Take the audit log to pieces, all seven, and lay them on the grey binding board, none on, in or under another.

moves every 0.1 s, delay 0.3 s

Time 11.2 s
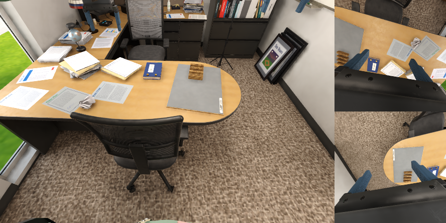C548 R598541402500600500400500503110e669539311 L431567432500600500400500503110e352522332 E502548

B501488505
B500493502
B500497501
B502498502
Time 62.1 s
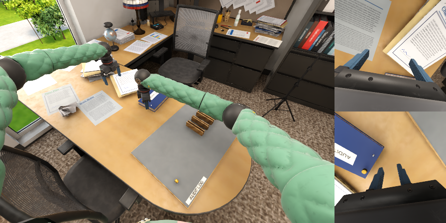C548 R465675421500600499515499401036e569618346 L406661464500600500555500584110e369568346 E502548

R492506523502505500500
R496508512
R500505504
hold
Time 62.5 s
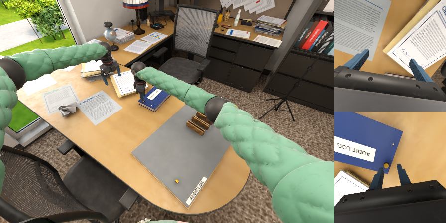C548 R459676436500600499495499400036e554613349 L407661464500600500555500584110e369568346 E502548

hold
hold
R501504499
R501510500
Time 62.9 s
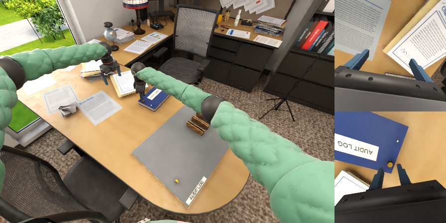C548 R458678438500600500494500400036e550612349 L407661464500600500555500584110e369568346 E502548

R501513499
R500513499
R500512498
R501508498
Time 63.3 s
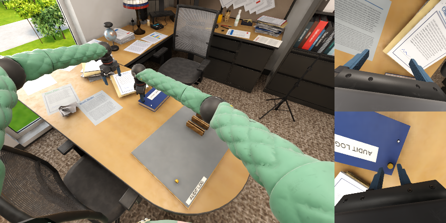C548 R459682438500600500494500400036e549613348 L407661464500600500555500584110e369568346 E502548

R501503499
hold
hold
R501497499500500500476
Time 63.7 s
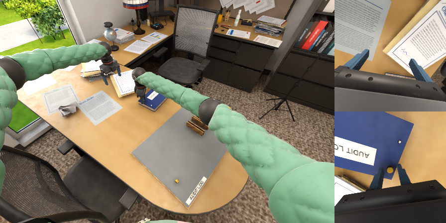C548 R459687438500600500495500400036e548614348 L407661464500600500555500584110e369568346 E502548

hold
hold
hold
R501498498501500500493
hold
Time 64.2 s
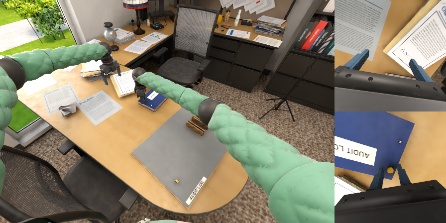C548 R458687438500600500495500400018e547614348 L407661464500600500555500584110e369568346 E502548

R501498499500500500493
hold
hold
R501498499500477500500
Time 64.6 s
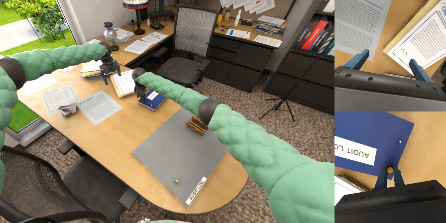C548 R458687438500600500495500400017e548614348 L407661464500600500555500584110e369568346 E502548

R501498499500454500500
R501498498500445500500
R501498498500444500500
R501498499500444500500
R501498499500443500500
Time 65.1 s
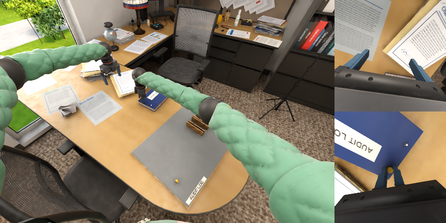C548 R458687439500600500527500404017e548613349 L407661464500600500555500584110e369568346 E502548

R501498499501444500500
R501498499501445500500
R501498499500444500500
R501498499500445500500
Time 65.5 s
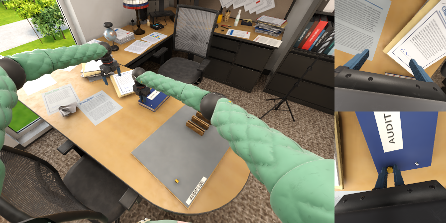C548 R458687438500600500590500456017e549608351 L407661464500600500555500584110e369568346 E502548

R501498499500444500500
R501498499500445500500
R501498499501444500500e484498499
R501498499501443500500
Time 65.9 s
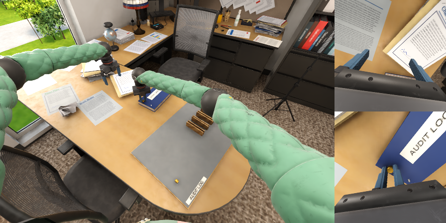C548 R458687438500600500589500546017e549604353 L407661464500600500555500584110e369568346 E502548

R501498499500443500500
R501498499500445500500
R501498499500445500500
R501498499500445500500
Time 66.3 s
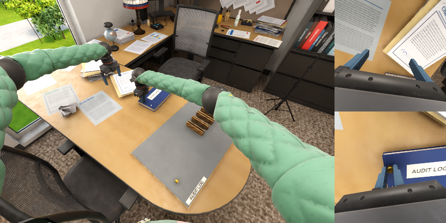C548 R458687438500600500535500594017e550603353 L407661464500600500555500584110e369568346 E502548

R502498499500445500500
R502498499500444500500
R502498499501444500500
R501498499501445500500
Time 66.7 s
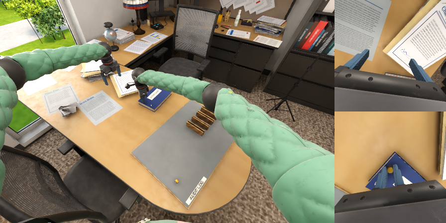C548 R458687439500600500455500589017e550600355 L407661464500600500555500584110e369568346 E502548

R501498499500444500500
R501498499500443499500
R501498499501445499514e483503497
R501498499500464500509
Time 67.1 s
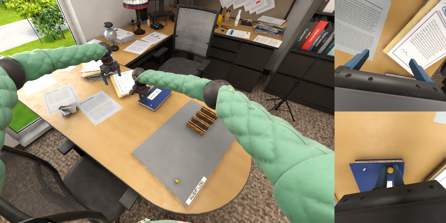C548 R458687438500600500404500527017e551597356 L407661464500600500555500584110e369568346 E502548

R502498499500488500500
R501498499500517500500
R501498499500541500500
R501498498500553500500
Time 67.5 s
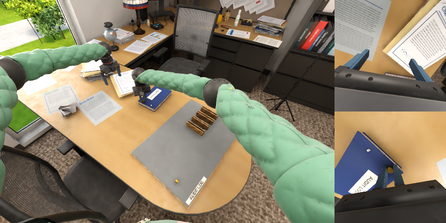C548 R458687438500600500411500455017e550596356 L407661464500600500555500584110e369568346 E502548

R501498498500554500500e484513493
R501498498500554500500
R501499498500554500500
R501497499501554500500
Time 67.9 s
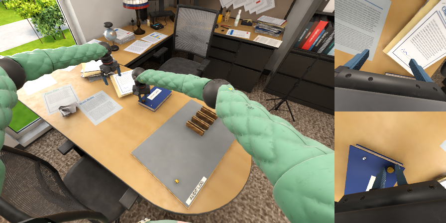C548 R458687438500600500400500503026e550597356 L407661464500600500555500584110e369568346 E502548

R501498499501555500500
R501498499500555500500e482510493
R501499498500554500500
R501499498500554500500
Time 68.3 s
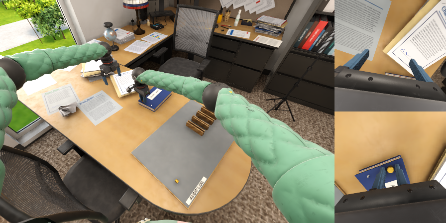C548 R458687438500600500433500574026e550600354 L407661464500600500555500584110e369568346 E502548

R501497499501555500500
R501498498501555500500
R501499498500554500500
R500498499500556501500
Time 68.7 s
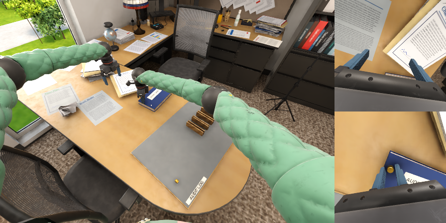C548 R458687438501600500507500600026e550603353 L407661464500600500555500584110e369568346 E502548

R501497499501556500500e482510494
R501498499500557500500
R501499498500558500500
R501498498501557500500
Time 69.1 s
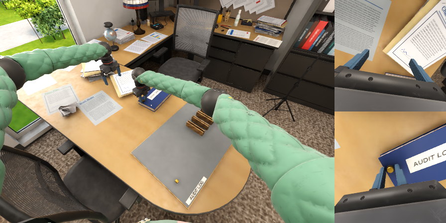C548 R458687438500600500578500562026e549606352 L407661464500600500555500584110e369568346 E502548

R501498498501557500500
R501498499500557500500
R500498499500556501500
R500498499500557500500
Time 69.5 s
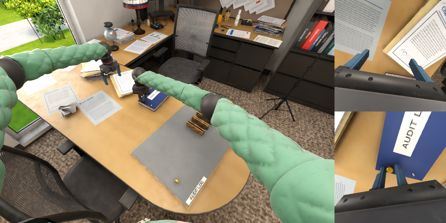C548 R458687438500600500598500482026e549610350 L407661464500600500555500584110e369568346 E502548

R501498498500556500500e479508493
R500498498500556500500
R501499498500553500486
R501498499500532500500
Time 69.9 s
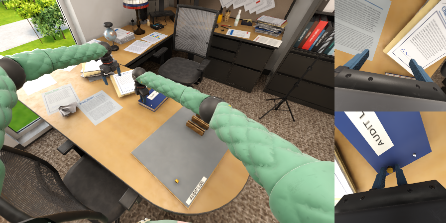C548 R459687439500600500551500414026e548613348 L407661464500600500555500584110e369568346 E502548

R502499499500506500500
R501499499500477500500
R501499499500454500500
R501499499500444500493
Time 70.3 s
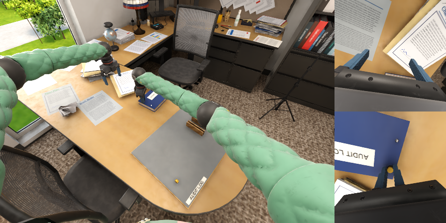C548 R458687438500600500484500401017e546617346 L407661464500600500555500584110e369568346 E502548

R501499499500443500500
R502499499501443500500
R502499499501442500500
R502499499500442500500
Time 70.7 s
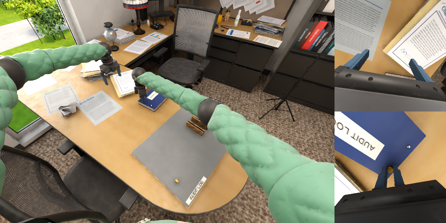C548 R458687439500600500538500407017e547614348 L407661464500600500555500584110e369568347 E502548

R501499499500443500500e484493502
R501499499500443500500
R501499499501442500500
R501499499501442500500
